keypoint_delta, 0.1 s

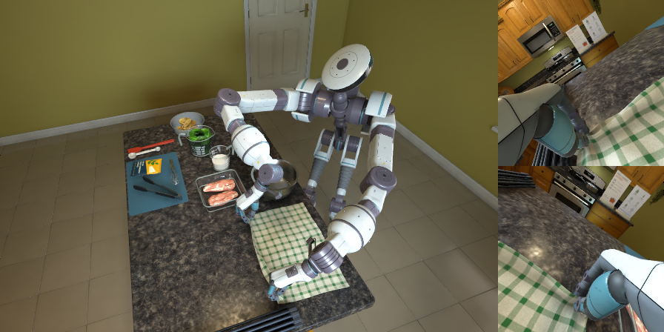R -39 1120 943, 0 100 0, -96 0 -28, 0, tips 21 49 153, 30 65 155, 4 59 153. L 65 1118 583, -25 97 -7, 93 26 27, 0, tips 21 -47 153, 30 -63 155, 6 -61 153. Camera 1156, -2 65 76, 100 3 0

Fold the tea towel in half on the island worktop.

R500500500505500501495500498t500490499i500516500m500520501 L500500500505501501495499498t501508499i500485500m500481501
